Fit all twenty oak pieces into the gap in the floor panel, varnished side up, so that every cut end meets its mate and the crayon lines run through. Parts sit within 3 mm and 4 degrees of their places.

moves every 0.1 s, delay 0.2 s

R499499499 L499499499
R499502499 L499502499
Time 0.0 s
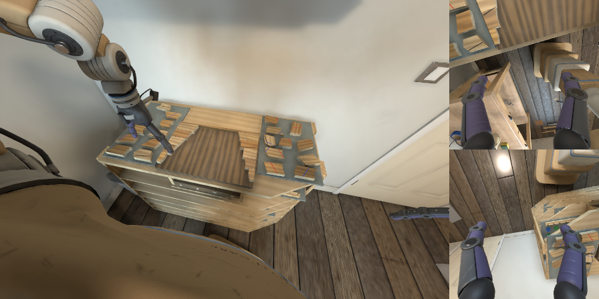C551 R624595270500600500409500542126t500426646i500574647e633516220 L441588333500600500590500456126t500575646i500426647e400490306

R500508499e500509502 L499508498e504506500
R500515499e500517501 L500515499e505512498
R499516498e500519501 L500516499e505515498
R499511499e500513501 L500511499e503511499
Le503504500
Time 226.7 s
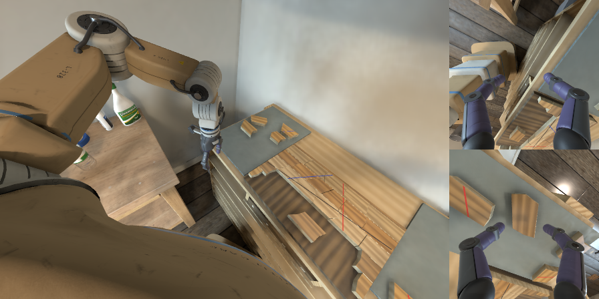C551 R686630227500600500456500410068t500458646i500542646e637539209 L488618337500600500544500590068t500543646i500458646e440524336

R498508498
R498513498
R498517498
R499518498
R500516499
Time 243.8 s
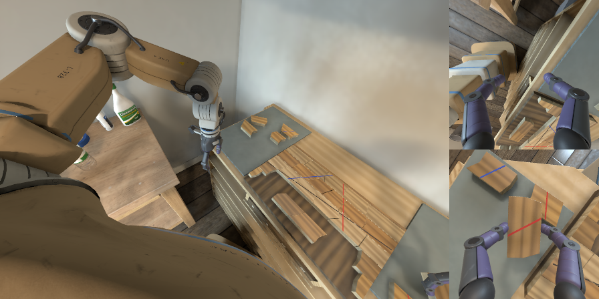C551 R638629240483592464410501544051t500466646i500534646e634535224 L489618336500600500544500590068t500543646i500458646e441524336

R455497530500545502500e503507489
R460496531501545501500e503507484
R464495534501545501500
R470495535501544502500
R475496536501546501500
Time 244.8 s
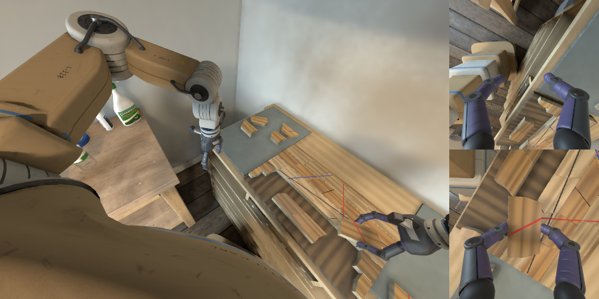C551 R604627275465592519547500588051t500466646i500534646e636541213 L489618336500600500544500590068t500543646i500458646e441524336

R497499504501507500500
R498498501
R498498500
R498498500501500500500
hold
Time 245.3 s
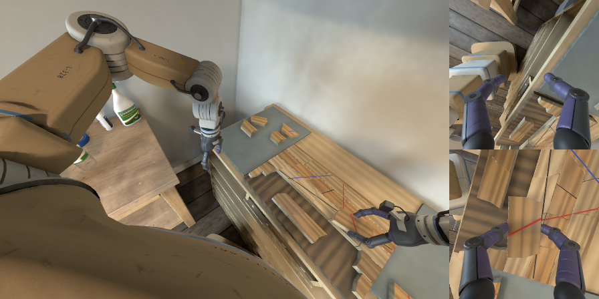C551 R603627280469591526564500577051t500466646i500534646e636543213 L489618336500600500544500590068t500543646i500458646e441524336

hold
hold
hold
R500499499
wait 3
B499503495
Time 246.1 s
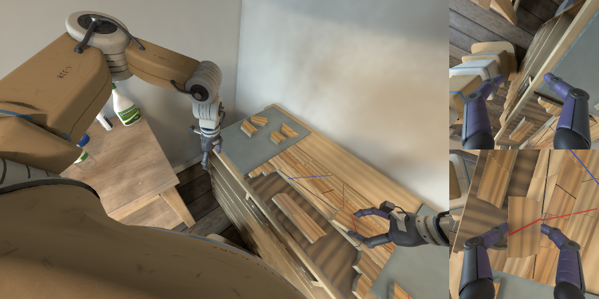C551 R603627280469591527564499577051t500466646i500534646e636543212 L489618336500600500544500590068t500543646i500458646e441524336

B497513482
B496526465
B495538450
B493543443
B493543441
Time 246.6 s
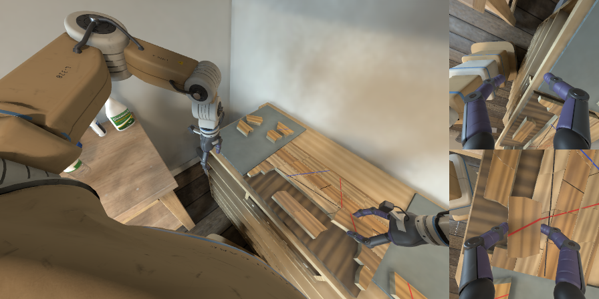C551 R602628280469591527564499577051t500466646i500534646e637543215 L488617337499600500544500590068t500543646i500458646e439524335

B494539447
B495528463
B497514481
hold
hold
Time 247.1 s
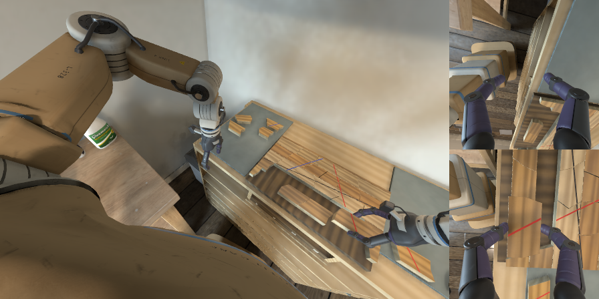C551 R603627280469591527564499577051t500466646i500534646e639543213 L489618336500600500544500590068t500543646i500458646e442524335

hold
hold
hold
hold
hold
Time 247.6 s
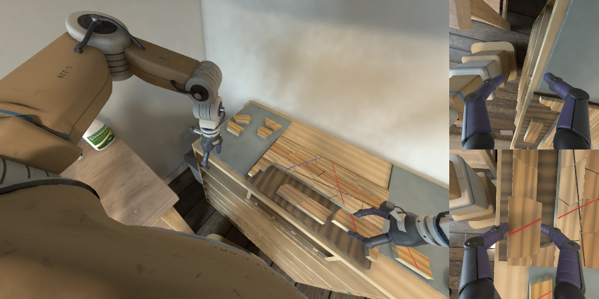C551 R603627280469591527564499577051t500466646i500534646e636543212 L489618336500600500544500590068t500543646i500458646e441524336

R498502499
R498506499
R498506499
R498503499
R499500499
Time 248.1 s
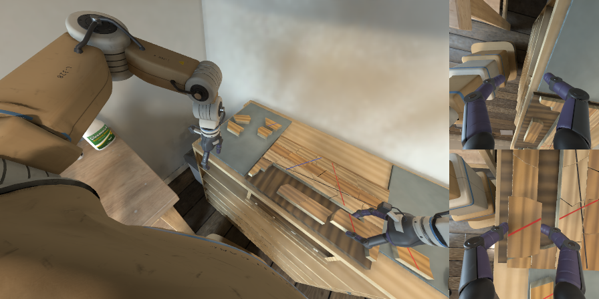C551 R602629280469591527564500577051t500466646i500534646e636544213 L489618336500600500544500590068t500543646i500458646e441524336

hold
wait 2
R499501499
R499505499500501499500
R498510498
R498512498
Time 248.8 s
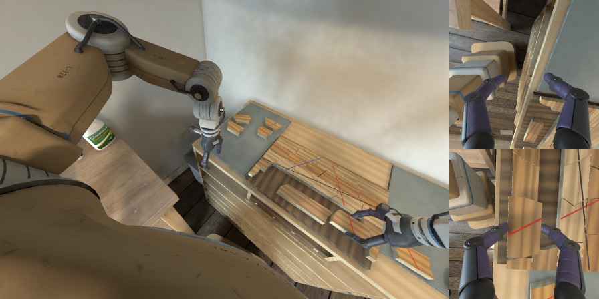C551 R602631280469591527564499577051t500466646i500534646e636544213 L489618336500600500544500590068t500543646i500458646e441524336

R499512499
R499511499
R499509500
R498506500
R497503500
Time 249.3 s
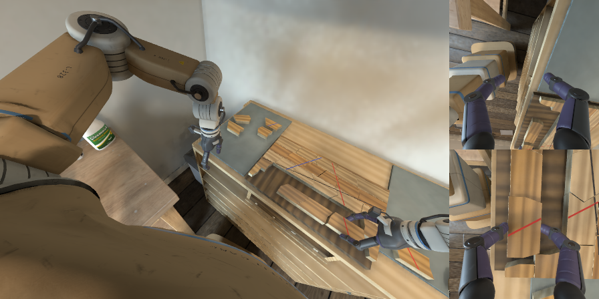C551 R602637279470591527565499576051t500466646i500534646e636548214 L489618336500600500544500590068t500543646i500458646e441524336

R497501500
R498499500
R498499501
hold
hold
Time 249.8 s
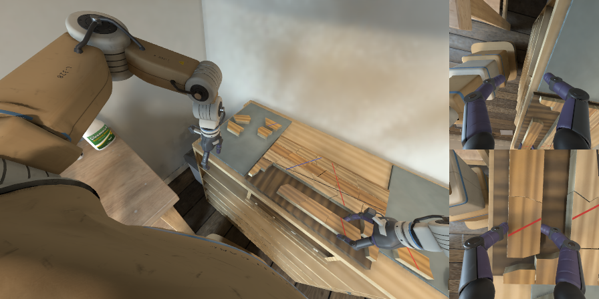C551 R602640280470591527565499576051t500466646i500534646e635549215 L489618336500600500544500590068t500543646i500458646e441524336

hold
Rt500510498i500486497
R498499499t500501500i500499500
Rt500498500i500502500
Rt500496500i500504500
Rt500492500i500507500
Rt500492500i500507500
Rt500495500i500504500
Rt500499500i500501500
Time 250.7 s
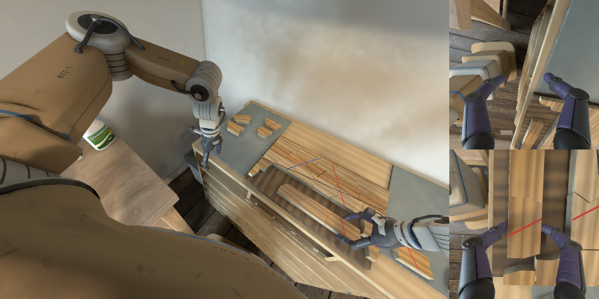C551 R602640280470591527565499576060t500462646i500538646e635549215 L489618336500600500544500590068t500543646i500458646e441524336

R499496500
R499492500
R500488499500499500500
R503484497499496500500
R507482495498491499500
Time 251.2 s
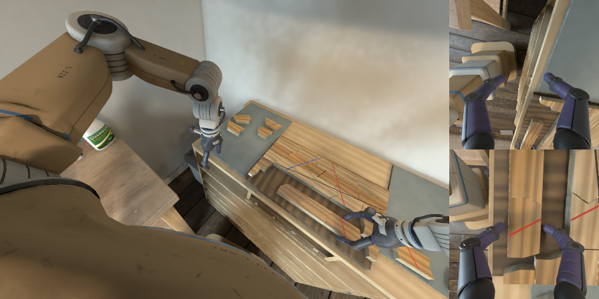C551 R602639280470591527565499576068t500457646i500542646e635549215 L489618336500600500544500590068t500543646i500458646e441524336

R512484493498484497500
R516489490498479496500
R519493488497475495500
R521495487497472495500e497489518
R523496487498471494500e497486519
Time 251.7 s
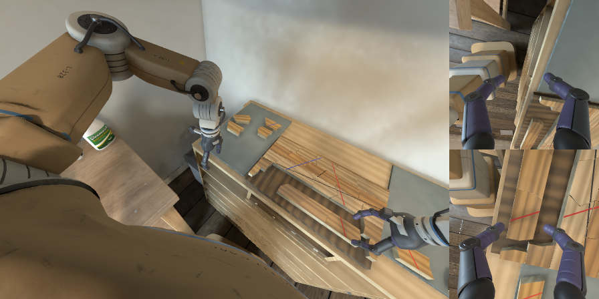C551 R607632277468593518546499589068t500458646i500542646e636544215 L489618336500600500544500590068t500543646i500458646e441524336

R523497486498471494500
R521497486499471494500
R521497487500471493500
R520496487501472493500
R520497488501471494500
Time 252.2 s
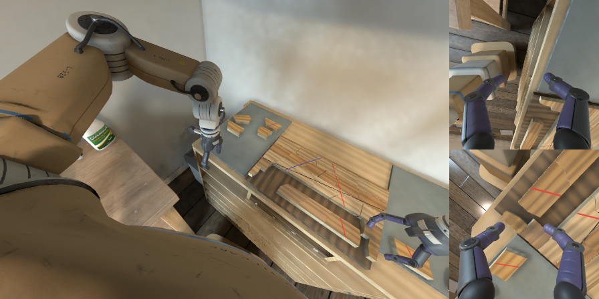C551 R621630269473596499494499600068t500458646i500542646e635538222 L489618336500600500544500590068t500543646i500458646e441524336

R521498488501471494500
R521498487502471494500
R520497487503471495500
R520497486504471495500
R521497486504472495500
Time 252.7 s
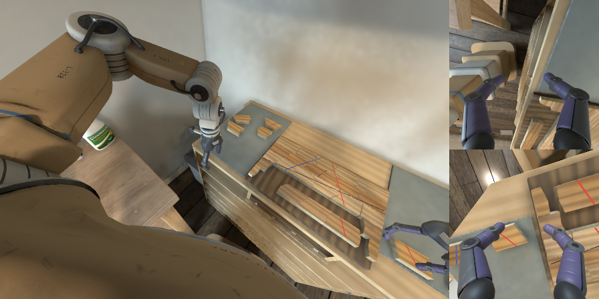C551 R633630263487599491443500582068t500458646i500542646e635534223 L489618336500600500544500590068t500543646i500458646e441524336

R522497485504471496500e502493487
R521497486505471497500e502496484
R521497486506471497500e502503479
R522497486506471498500
R522496486505471498500
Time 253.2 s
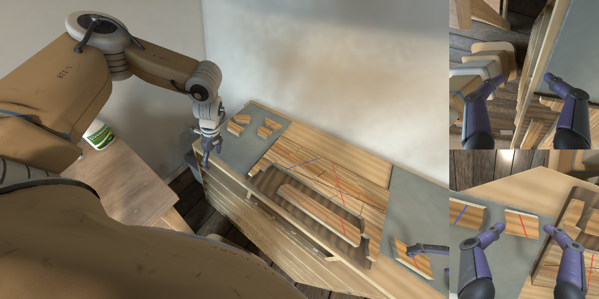C551 R646629256498600495409500541068t500458646i500542646e636531214 L489617336500600500544500590068t500543646i500458646e441524336

R522496486505471499500e502505482
R521497486506471500500
R522498484506471500500
R523498485506471500500
R522497485505471501500
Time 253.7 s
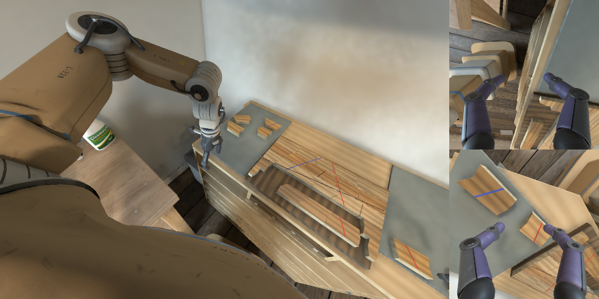C551 R659629249499600505401499487068t500458646i500542646e637534202 L489618336500600500544500590068t500543646i500458646e441524336

R522497486505472502500
R521497487505473503500e502507519
R518497489504476502500e501510525
R514499491503481502500e500510530
R508500494501488501500e498509527
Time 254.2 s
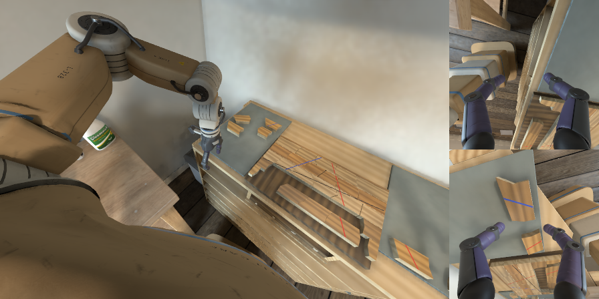C551 R671628242490599513421500439068t500458646i500542646e637536203 L488618337500600500544500590068t500543646i500458646e441524337

R503501497500494500500
R500501499500498499500
R499501499
R498500499
R497499499500500500500
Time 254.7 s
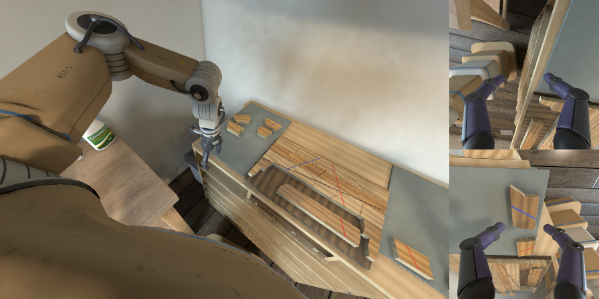C551 R676629240485598513435500424068t500458646i500542646e637539212 L488618336500600500544500590068t500543646i500458646e440524336

hold
hold
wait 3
R496497499
hold
hold
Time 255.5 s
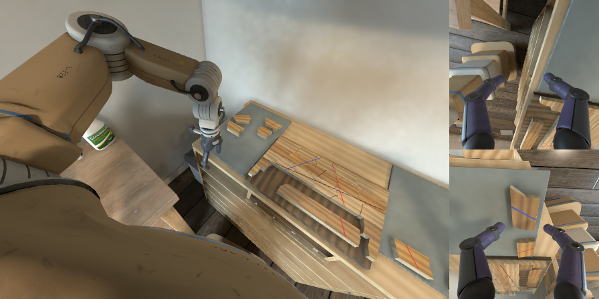C551 R676629240485598513435500424068t500458646i500542646e637539212 L488618336500600500544500590068t500543646i500458646e440524336

hold
R498503499
R498509499
R498515499
R498518499501499500500
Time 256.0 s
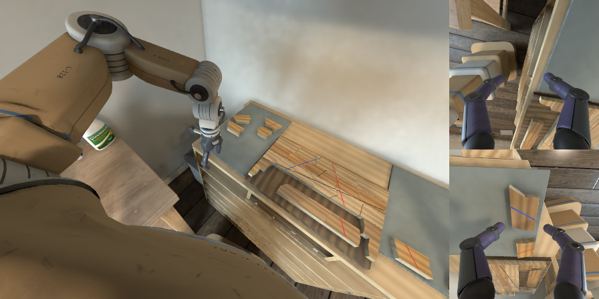C551 R676631240485598513435500424068t500458646i500542646e637540211 L488618337500600500544500590068t500543646i500458646e440524336

R499518499
R499516499500500500500
R498512499
R497507500
hold
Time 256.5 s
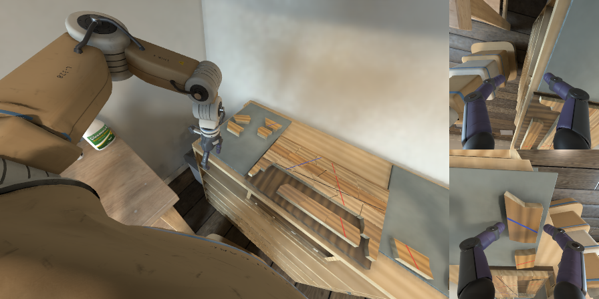C551 R676641239484598513435499424068t500458646i500542646e635547215 L488618336500600500544500590068t500543646i500458646e440524336

R498499499
hold
hold
Rt500506500i500494500
Rt500512500i500488500
Rt500512500i500488500
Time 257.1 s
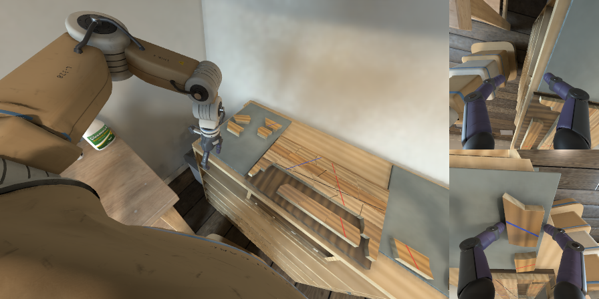C551 R676642239484598513435500424068t500458646i500542646e635549216 L488618336500600500544500590068t500543646i500458646e440524336

Rt500501500i500497500
Rt500507499i500488498
Rt500514496i500478494
Rt500519495i500473492
R497497500i500475493
R497496500t500519495i500473492
R497493499
R497489500
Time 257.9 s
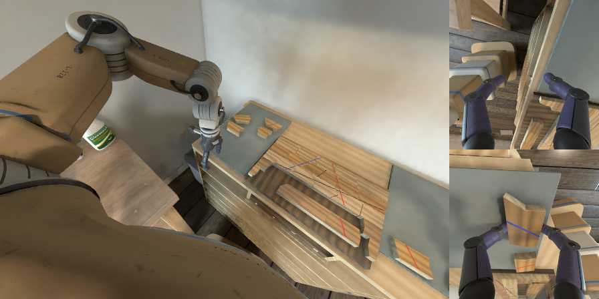C551 R676642240484598513435500424051t500466646i500534646e635549216 L488618336500600500544500590068t500543646i500458646e440524336

R493484502
R486480506
R476480512
R466483520
R456490527
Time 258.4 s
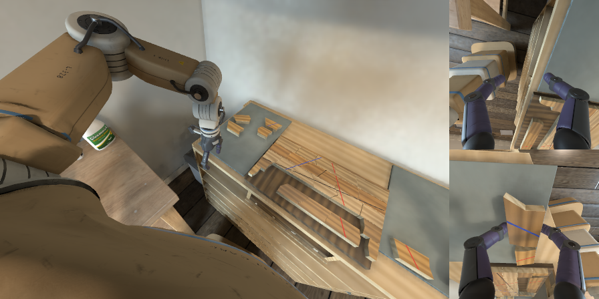C551 R673637241485598513435500424051t500466646i500534646e636543211 L488618336500600500544500590068t500543646i500458646e440524336

R449495533
R447497535
R447497535
R447497534
R448496534
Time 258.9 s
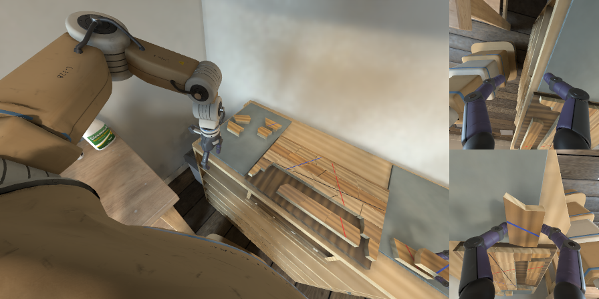C551 R651632257485598513435500424051t500466646i500534646e637539204 L488618337500600500544500590068t500543646i500458646e441524336

R448495533e498501530
R447495534e495499533
R447495535e493502540
R448494536e489502543
R451494533e487503541
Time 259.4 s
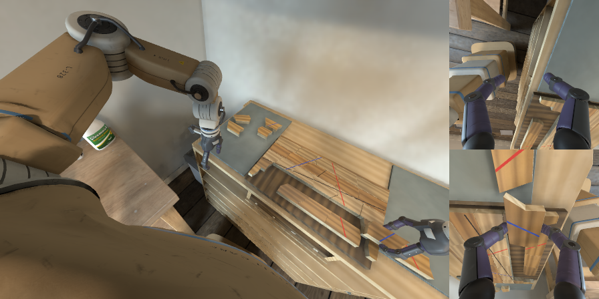C551 R623631275485598513435500424051t500466646i500534646e636540216 L489618336500600500544500590068t500543646i500458646e441524336

R451494533e483502543
R450496533e478504546
R450495534e474502545
R449498534e469503545
R451497535
